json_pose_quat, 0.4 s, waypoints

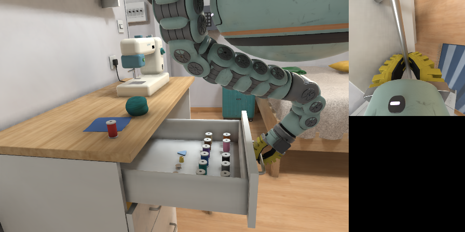R 38 -145 624, 63 0 -78, -78 -1 -63, 1. Camera 129 534 1002, 24 -91 -33, -97 -23 -7
{"arm": {"position": [0.038, -0.145, 0.624], "rotation": [0.234, -0.668, 0.665, -0.237], "gripper": 0.001}}

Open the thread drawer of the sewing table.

{"arm": {"position": [0.023, -0.144, 0.627], "rotation": [0.224, -0.672, 0.669, -0.226], "gripper": 0.000}}
